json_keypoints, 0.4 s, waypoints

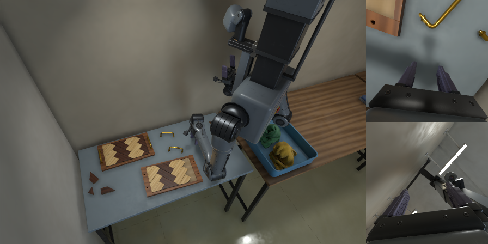R 267 -229 557, 17 13 98, -8 99 -12, 94. L 300 7 50, 0 1 -100, 88 -47 0, 52. Camera -140 854 1305, 36 -56 -75, -82 -57 4
{"right": {"points": [246.9, -245.0, 439.9, 271.6, -285.4, 564.0, 262.4, -172.6, 550.2]}, "left": {"points": [299.3, 6.2, 170.5, 331.6, -10.2, 50.5, 268.1, 23.8, 50.4]}}

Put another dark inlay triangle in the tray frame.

{"right": {"points": [246.9, -245.6, 440.1, 271.6, -285.8, 564.2, 262.4, -173.1, 550.3]}, "left": {"points": [340.7, -91.5, 158.1, 368.4, -114.8, 38.2, 313.2, -68.6, 38.1]}}
